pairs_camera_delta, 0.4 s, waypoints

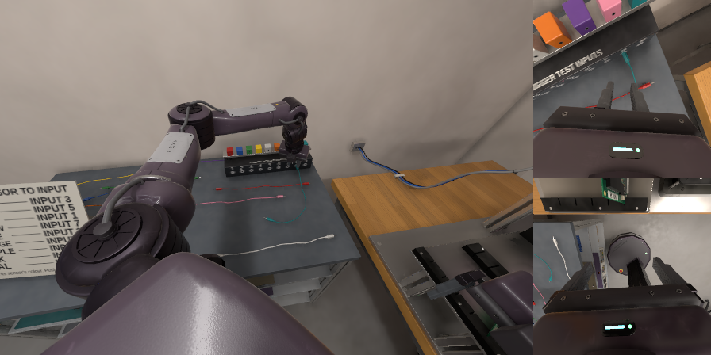R 299 234 254, 0 70 71, 24 69 -68, 110. L 119 -62 780, 13 44 89, 92 27 -27, 30. Base. Head 42 45. Camera 1439, 0 -70 -71

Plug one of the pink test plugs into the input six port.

R: position x=+0 y=+0 z=+0 | L: position x=-28 y=+32 z=-26 rotation rx=-0.4 ry=+18.9 rz=+18.9 | base forward=+0 left=+0 turn_left=+0.0
